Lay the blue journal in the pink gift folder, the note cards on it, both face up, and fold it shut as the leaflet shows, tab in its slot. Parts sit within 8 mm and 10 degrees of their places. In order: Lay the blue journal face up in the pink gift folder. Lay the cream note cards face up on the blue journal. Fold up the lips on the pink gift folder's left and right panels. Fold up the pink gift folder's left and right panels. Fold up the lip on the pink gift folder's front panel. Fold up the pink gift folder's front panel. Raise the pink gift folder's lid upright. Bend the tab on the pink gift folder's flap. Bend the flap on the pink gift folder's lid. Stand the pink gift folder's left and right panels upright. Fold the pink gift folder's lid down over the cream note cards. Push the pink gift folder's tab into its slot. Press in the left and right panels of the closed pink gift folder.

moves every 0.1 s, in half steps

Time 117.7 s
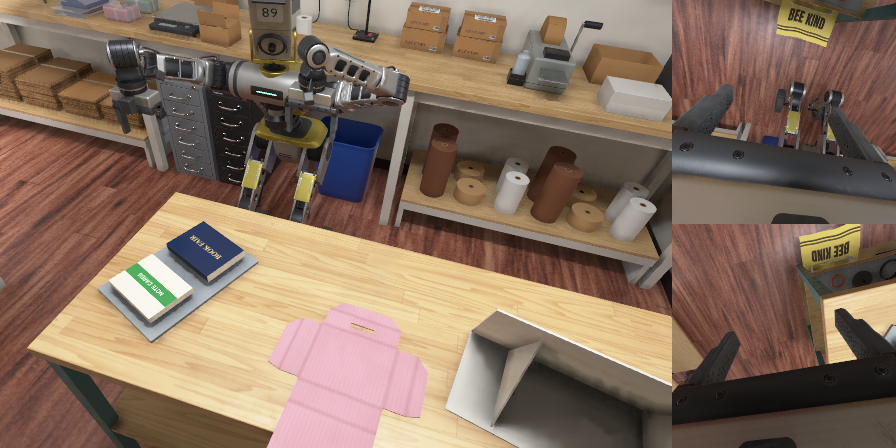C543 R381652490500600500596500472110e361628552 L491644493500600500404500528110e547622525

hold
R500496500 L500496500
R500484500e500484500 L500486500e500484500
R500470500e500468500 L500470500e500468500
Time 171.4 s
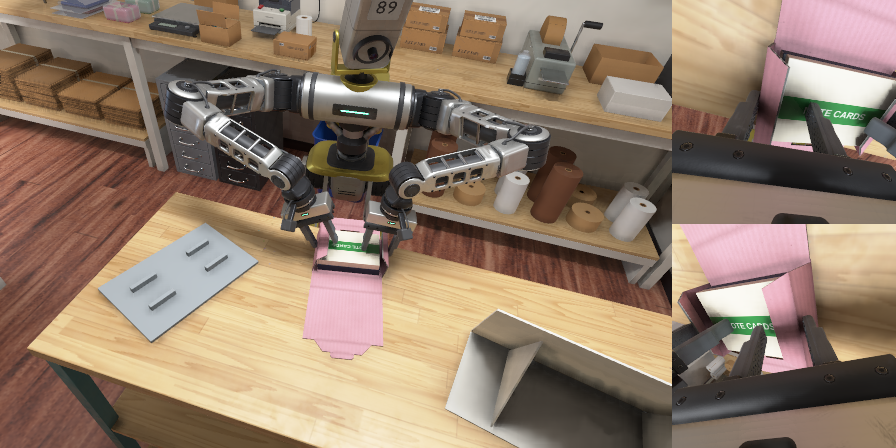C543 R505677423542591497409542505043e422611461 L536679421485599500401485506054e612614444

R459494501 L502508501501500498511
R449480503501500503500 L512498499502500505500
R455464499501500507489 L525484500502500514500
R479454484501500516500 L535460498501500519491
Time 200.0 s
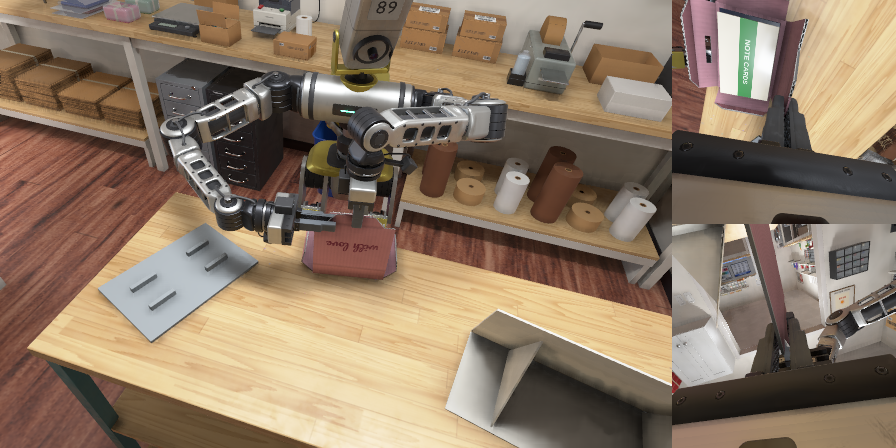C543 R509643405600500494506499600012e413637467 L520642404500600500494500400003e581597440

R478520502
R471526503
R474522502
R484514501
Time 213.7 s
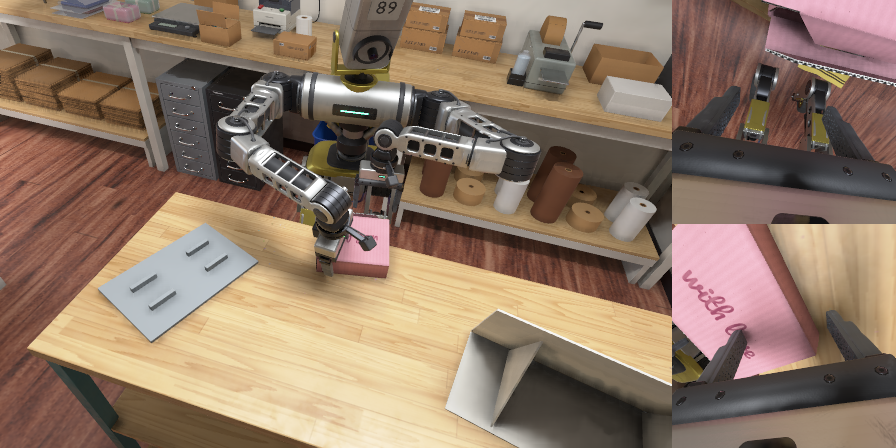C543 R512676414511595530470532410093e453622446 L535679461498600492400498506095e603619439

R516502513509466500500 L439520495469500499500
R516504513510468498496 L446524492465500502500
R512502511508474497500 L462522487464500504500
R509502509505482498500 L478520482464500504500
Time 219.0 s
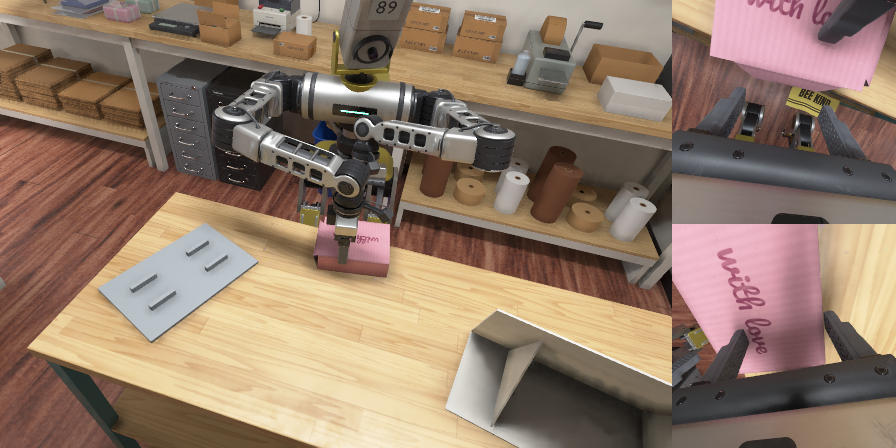C543 R516677421501600509493509401088e450617447 L526674452497595468400500509081e590611436

L496486498512500499466
L495496497
L495500497502500501462
L495502497
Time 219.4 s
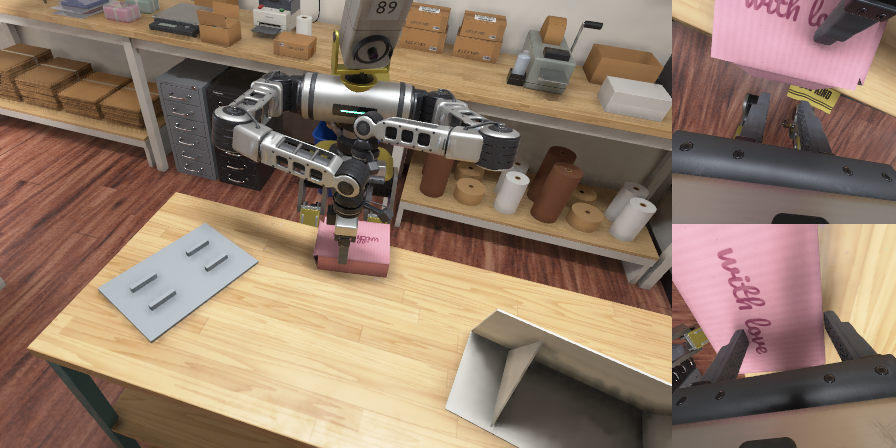C543 R516677421501600509493509401088e450617447 L525673452497596474400500509017e592611437

L493504496502500501483
L495508497
L497514496501500498500
L499520497
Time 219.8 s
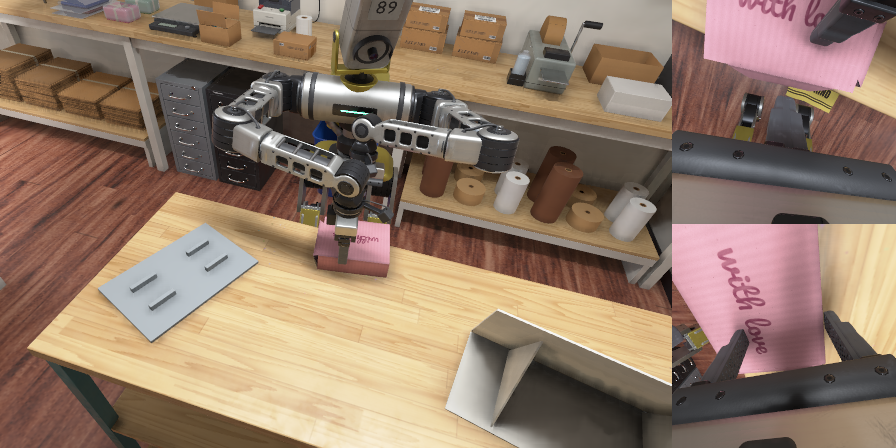C543 R516677421501600509493509401088e450617447 L524674451497597475400500509000e591612436

L499522497
L499522497
L498522495
L500518491
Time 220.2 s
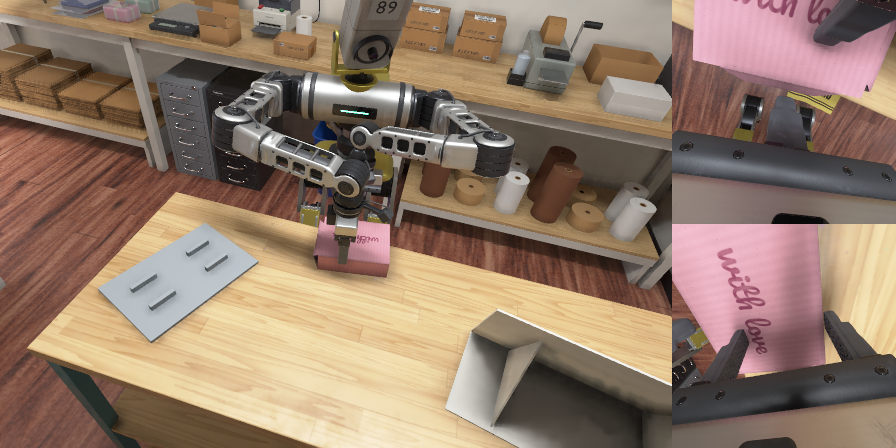C543 R516677421501600509493509401088e450617447 L524679450498597475400500509000e590615435

L499514488
L498512487
L498510487
L498508486
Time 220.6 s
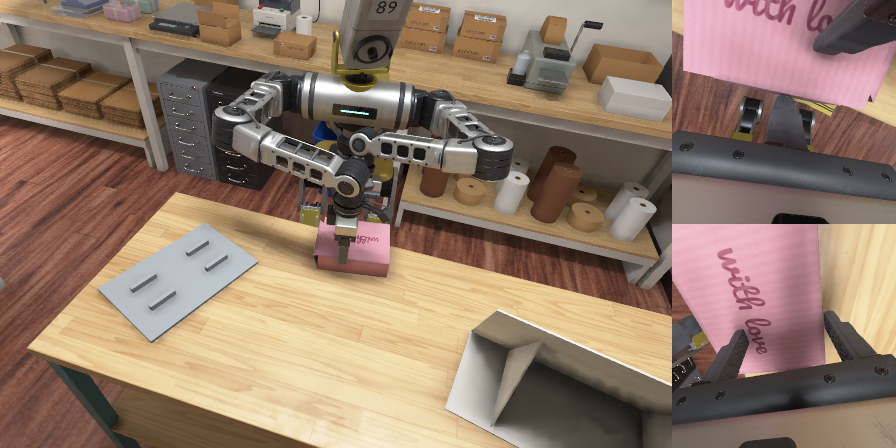C543 R516677421501600509493509401088e450617447 L523682448498597475400500509000e590617435

L499506484
L499504484
L498502486
L499500488
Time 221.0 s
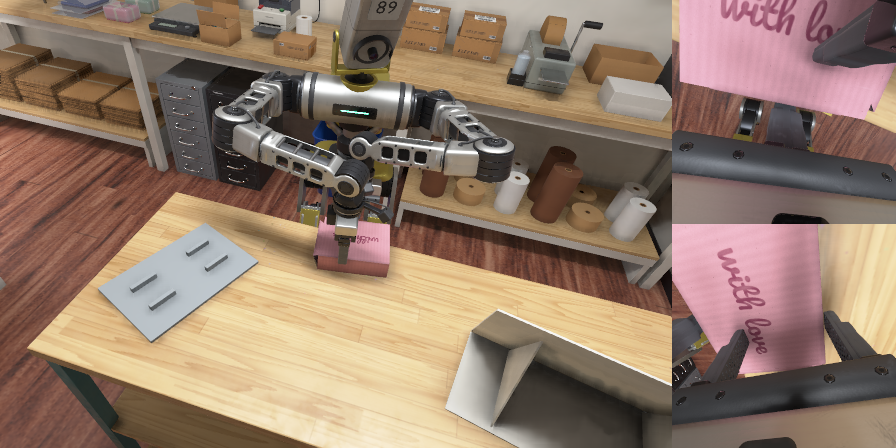C543 R516677421501600509493509401088e450617447 L523683446498597476400500509000e591618435

hold
hold
hold
R500506504511500501500
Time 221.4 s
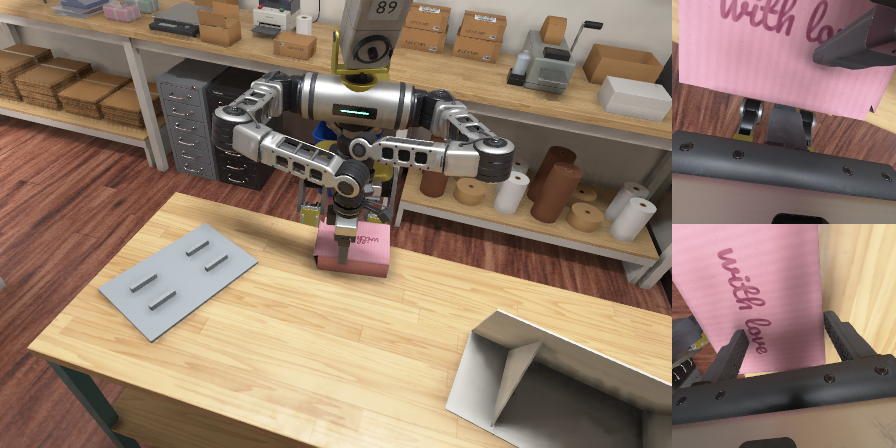C543 R516677421501600510493510401088e450617447 L523683446498597476400500509000e592618435

R498502504521502499500
R500498504522502498500
R500498504519500499500
hold
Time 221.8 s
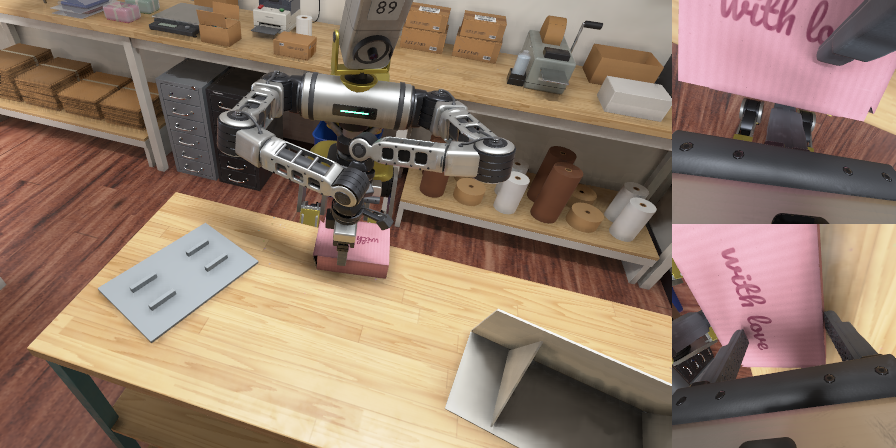C543 R516676421502597522491523403088e453619446 L523683446498597476400500509000e592618435

hold
L499496497
L500496500
L498496504
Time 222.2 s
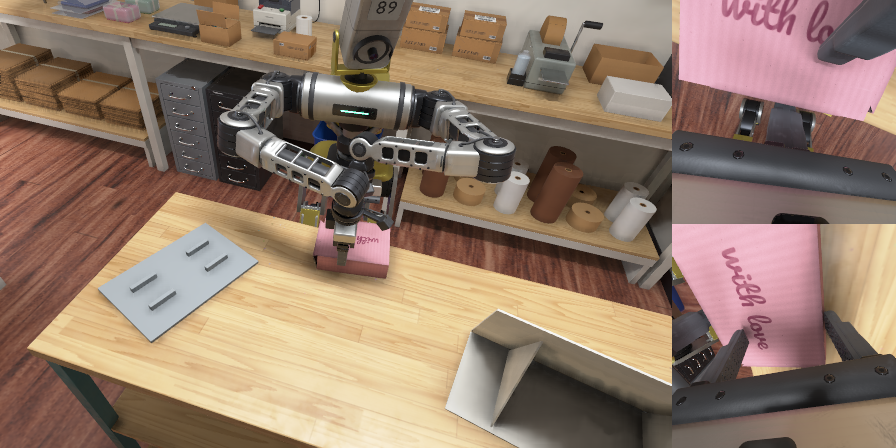C543 R516676421502597522491523403088e453619446 L523683446498597475400500509000e592618435

L499496506
L499498506
L501500507
L500500509
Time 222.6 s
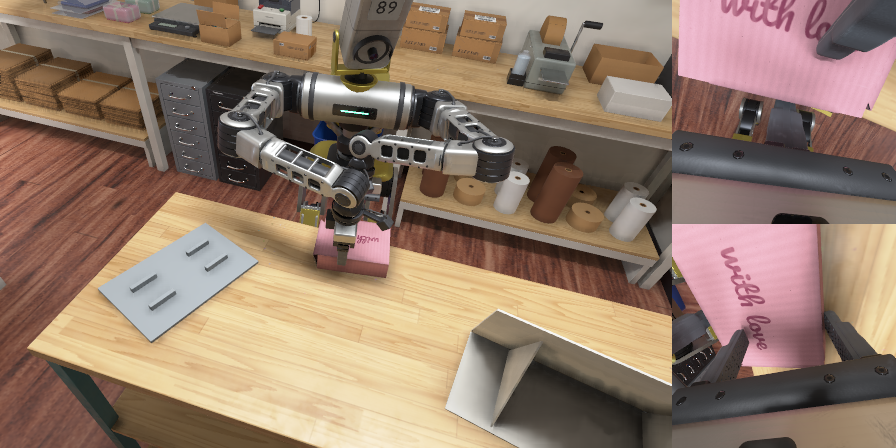C543 R516676421502597523492523403088e453619446 L523682447498597475400500509000e591618435

R501500503 L502502510
L503500508
R500500500501500498508 L503500508
R500500496498500499500
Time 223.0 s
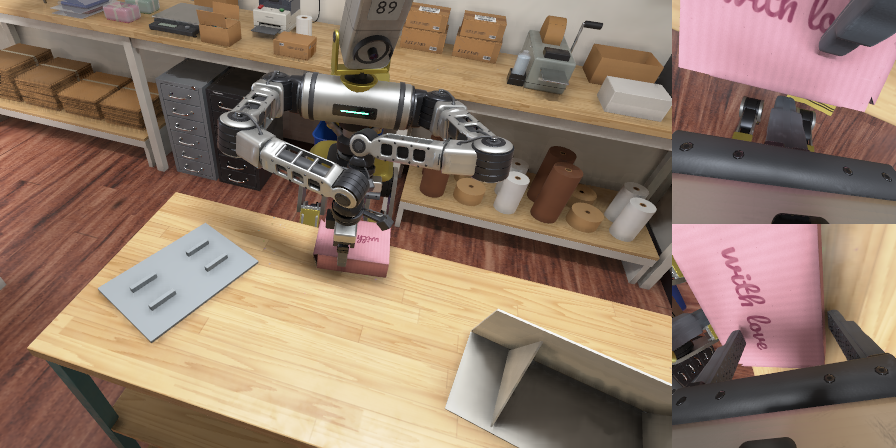C543 R516676421503597524492524403096e453619446 L524682449498597475400500509000e590618435

R499500493497500501500
R501500494497500501500
hold
R500500500
hold
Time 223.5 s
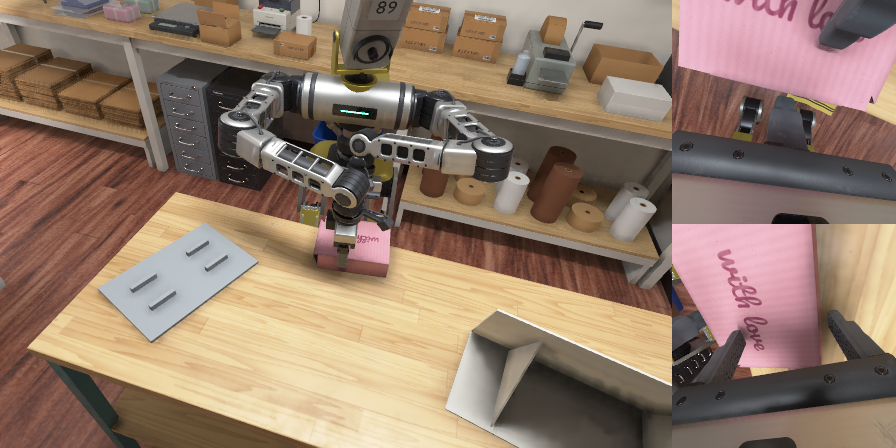C543 R516676421502598522492522403096e453619446 L524682449498597475400500509000e590618435

hold
hold
R497488496498500499505 L521500511509502500500
R496472495496502498500 L544498519519504499500
R492458507489504494500 L566498512525504500500e588502526
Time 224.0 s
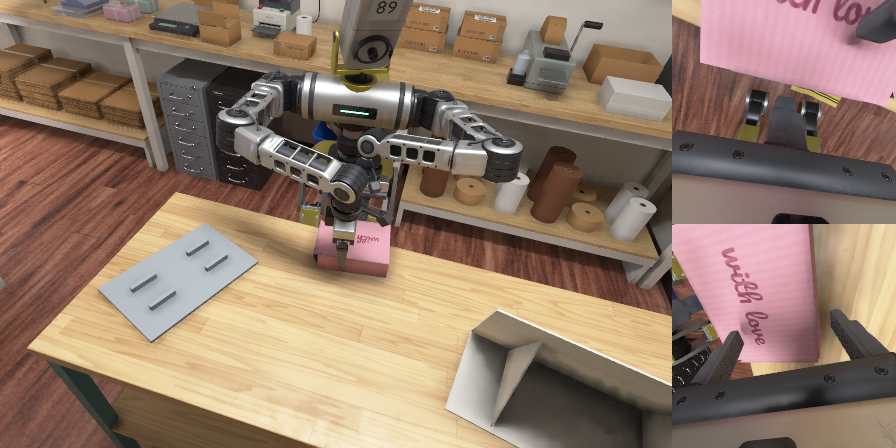C543 R515672420503598520491520402101e453618447 L530682451498599483401500511000e596618436

R481454519481506488491 L580500499525502500500
R458468525479504480500 L596500489527500500500
R434488527481504476491 L600500485528500503500
R420504528483504473500 L581498466525500508500
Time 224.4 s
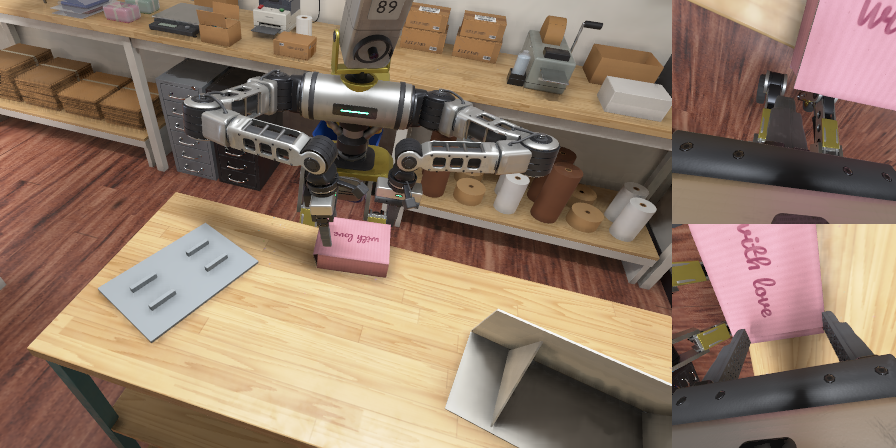C543 R505667425519598505490507401084e434615453 L549682449495600503401495511000e621621449

R416512526483502471496 L554496445519502515500
R429528519488502476500 L527500422511500522500
R451544513492502485500 L510506411504498527500
R476554508497500492500 L500512417497498528500
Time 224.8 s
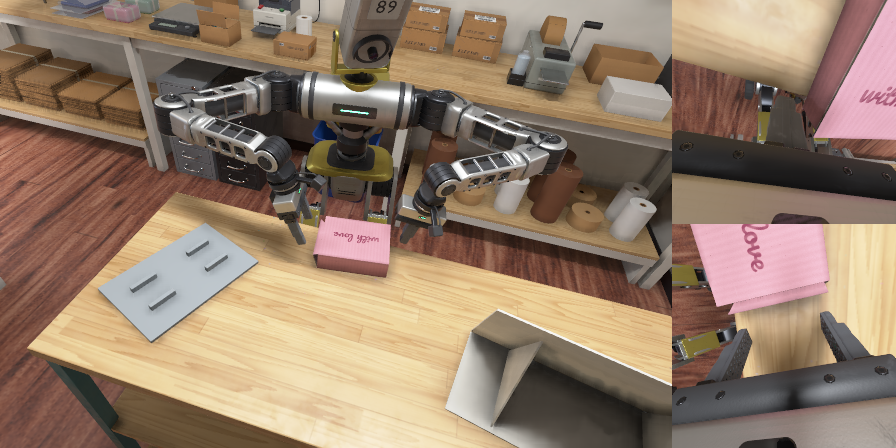C543 R492674429534594496489500401080e412622468 L555682432478597510403477509000e632625458

R491552504 L495514432492498525500
R499540502 L494510452491498518500
R503526499 L492506469492500511500
R515514497 L482504486495500506500e493498492
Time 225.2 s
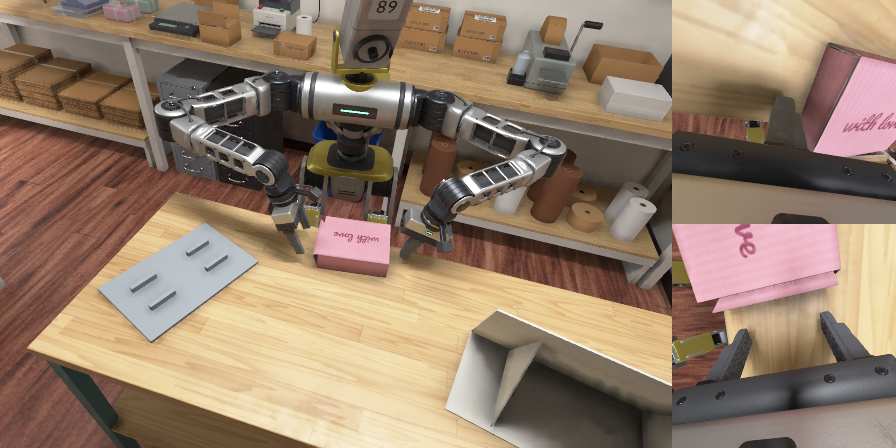C543 R492681429534594496489500401080e411627469 L553684423466594504407466511000e633628459

R527504496 L471506499e486496484
R527500496e519494481 L474504502
R522498496e515492485 L478502502
R520498497 L483502502
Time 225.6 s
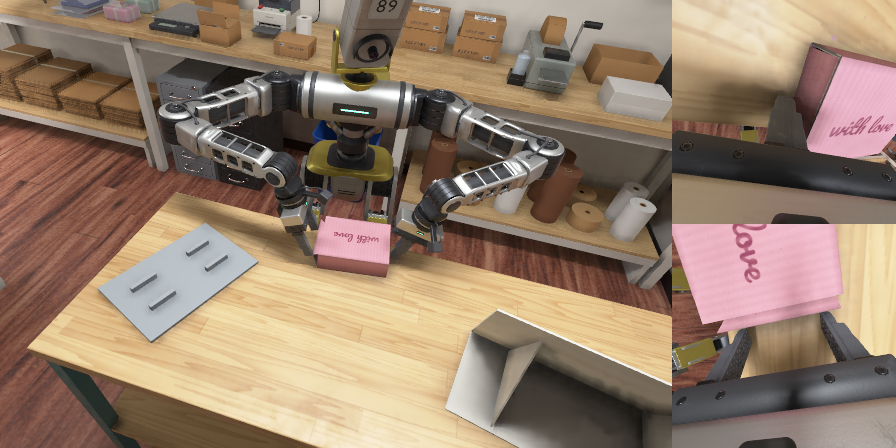C543 R497681429534594496489500401080e415626465 L548685423466594504407466511000e630627456

R519500499 L486502502
R516500499
R516500499
hold
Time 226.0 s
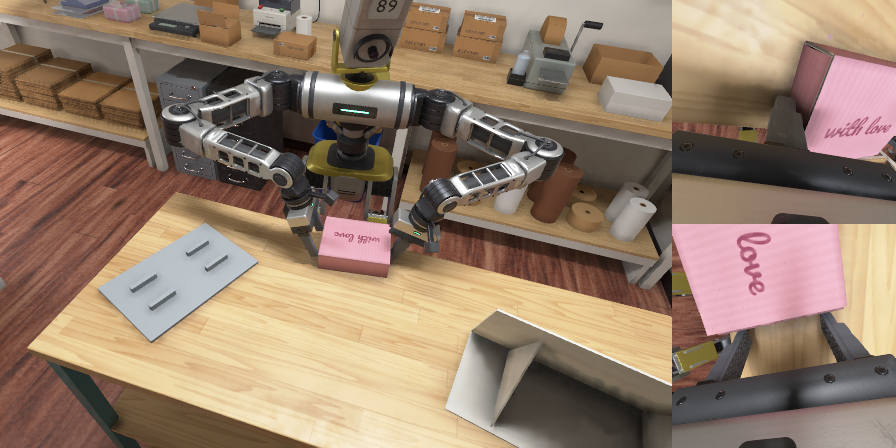C543 R500682428534594497489500401080e417626463 L547685423466594504406466511000e629627455

hold
L496500500
hold
hold
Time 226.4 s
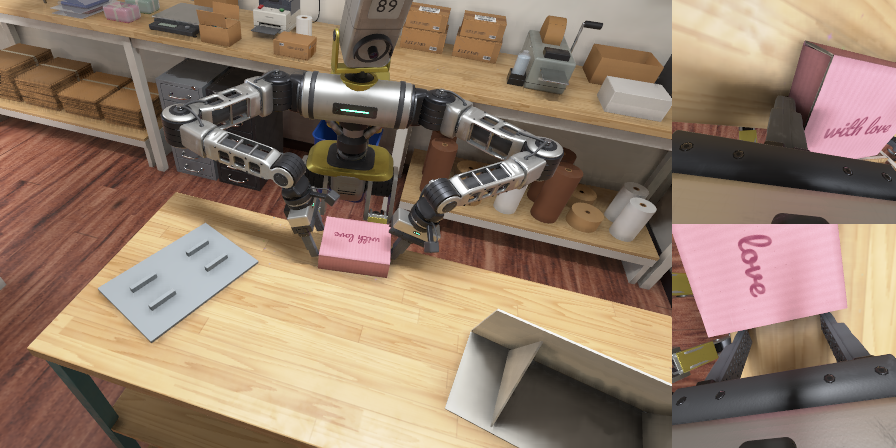C543 R500681428534594496489500401080e417626463 L547685423466594504406466511000e629627455

R488498501 L512496499
R476494503 L527490500500500500514
R470488505499500502500 L531480505500500496508
R474478507499500506512 L523470516499500493526
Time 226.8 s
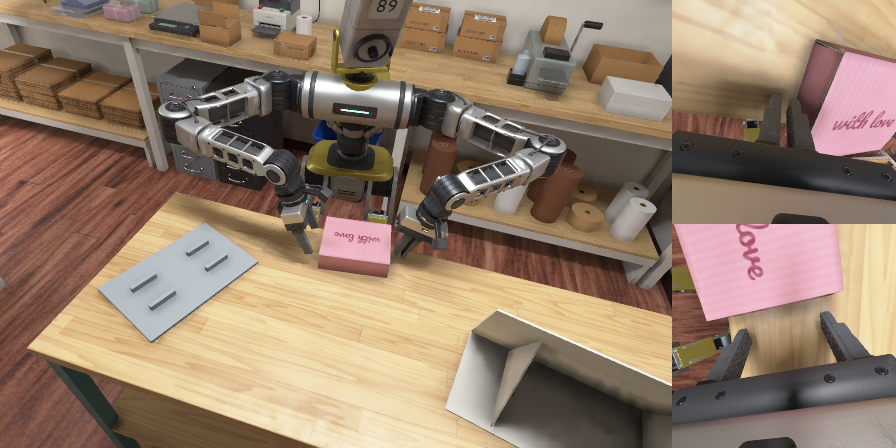C543 R496680429533594496489500401080e415626465 L552682424468595504406468511006e632627458

R477456509502500514500 L518452534499500484500
R482434513503500520513 L515434553499500477535
R486424513504500522500 L509430565498496474500
R487426511504500522508 L498434573498492474531
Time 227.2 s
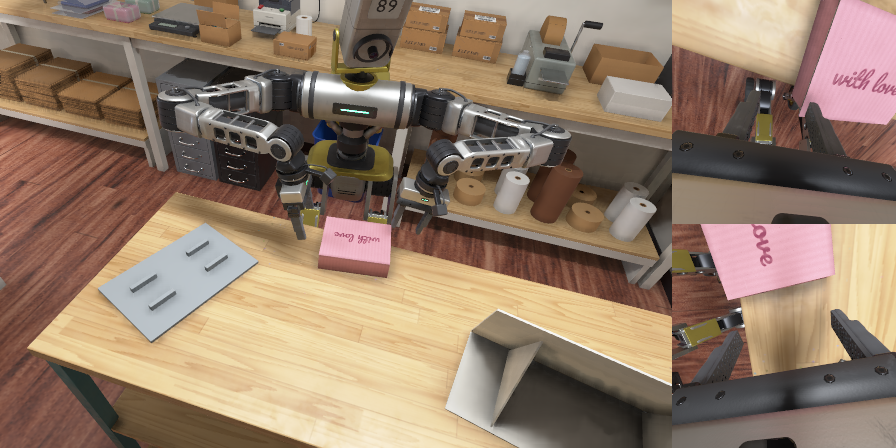C543 R492666431520598498489500401110e416617465 L554669436483599502402483509068e632620458

R487436507503500520500e518450496 L490442576499486477500
R488450505502500514500 L484448575501484480521e464448479
R493466505501500512500 L481458567501484485500
R496478503501500507500 L482468552500486487507
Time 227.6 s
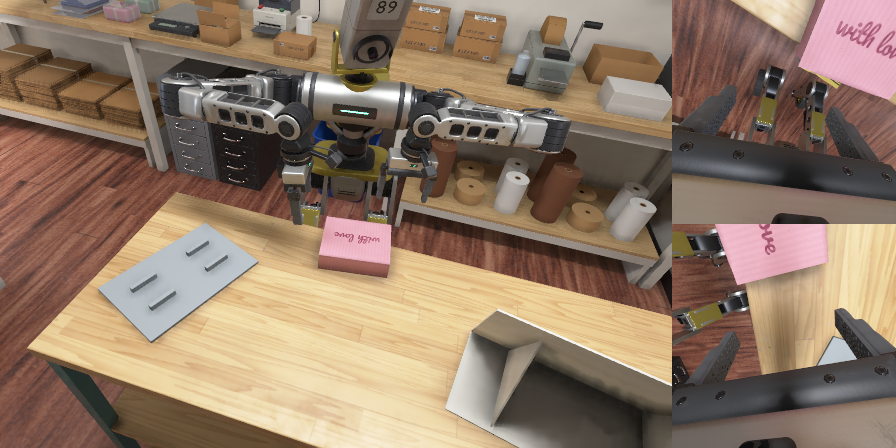C543 R490656433509600499489500401110e420609464 L550659451497600500400497498110e625610454

R499490502 L488480536502490492500
L492488523502494496500
L496494512
hold
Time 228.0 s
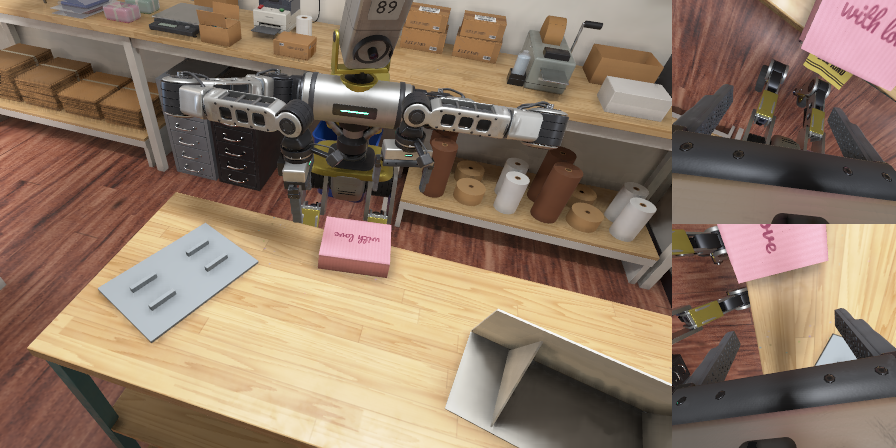C543 R490655433509600499489500401110e420608464 L549656455500600500400500494110e621606452

R500502500 L500500500500500500500
hold
hold
hold
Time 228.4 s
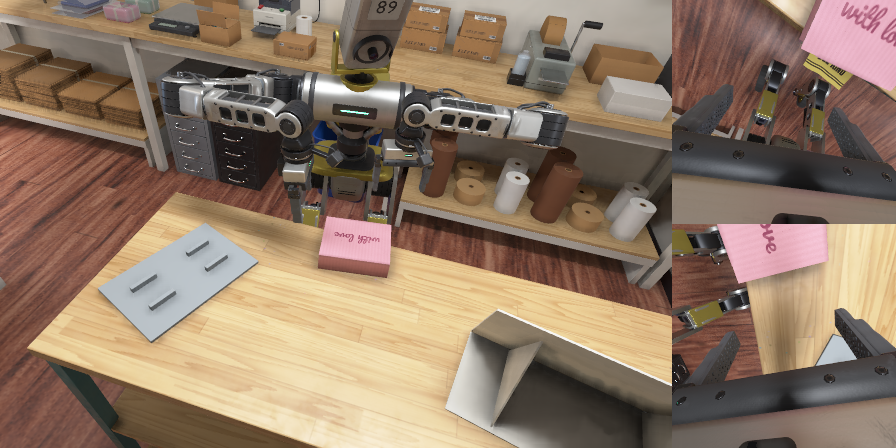C543 R490655433509600499489500401110e420608464 L549656455500600500400500494110e621606452

hold
hold
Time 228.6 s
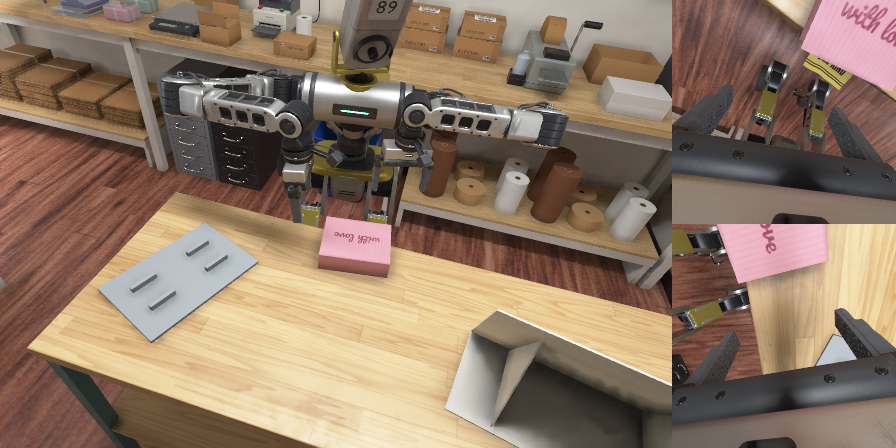C543 R490655433509600499489500401110e420608464 L549657455500600500400500494110e621606452

hold
hold
hold
hold
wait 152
done
